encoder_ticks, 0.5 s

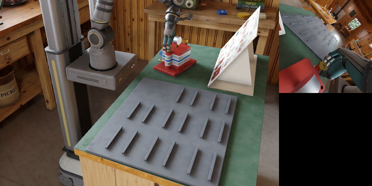R joints 6 7 33 108 -36 88 128, 396 44 125, 0 -1 -100, -4 -100 1, 23, tips 10 22 104, 18 58 105, 3 57 104. Torso joints 489. Base. Camera 728 -1112 657, -32 77 -55, 92 38 -1
2122,2130,2425,3274,1640,3046,3504,23,10,22,104,18,58,105,3,57,104,489,0,0,2048

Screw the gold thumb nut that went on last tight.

2117,2163,2417,3237,1660,3091,3566,8,20,50,93,17,39,99,4,49,102,489,0,0,2048
